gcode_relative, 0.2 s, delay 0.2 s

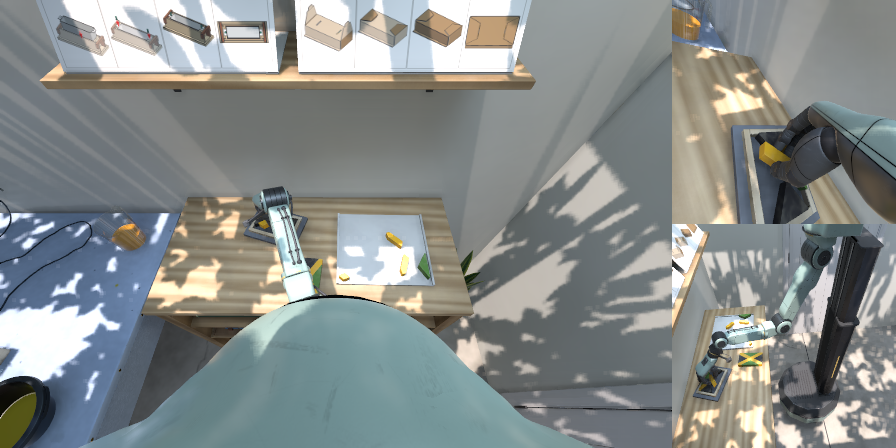R 674 251 75, 0 0 -100, 86 52 0, 17, tips 20 37 149, 31 73 150, 8 73 150, -14 50 71. Base. Head 0 56. Camera 101 0 891, 56 0 -83, 0 -100 0

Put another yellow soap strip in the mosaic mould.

G91 G1 X0.7 Y-0.7 Z-4.8 A0.0 B0.0 C0.0 S2.1
